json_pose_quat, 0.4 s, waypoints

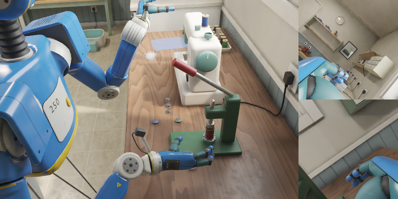R 510 -31 109, 49 84 -24, 86 -51 0, 83, tips 15 -3 125, 21 95 126, 4 96 125. L 428 477 380, 82 57 5, 57 -80 -18, 96, tips 15 12 123, 21 -106 124, 4 -106 125. Camera 419 -664 716, -5 82 -57, 100 2 -5
{"right": {"position": [0.510, -0.031, 0.109], "rotation": [0.307, -0.685, -0.389, -0.535], "gripper": 0.083, "thumb": [0.015, -0.003, 0.125], "index": [0.021, 0.095, 0.126], "middle": [0.004, 0.096, 0.125]}, "left": {"position": [0.428, 0.477, 0.380], "rotation": [0.277, -0.673, -0.146, -0.670], "gripper": 0.096, "thumb": [0.015, 0.012, 0.123], "index": [0.021, -0.106, 0.124], "middle": [0.004, -0.106, 0.125]}}

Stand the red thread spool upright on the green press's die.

{"done": true}
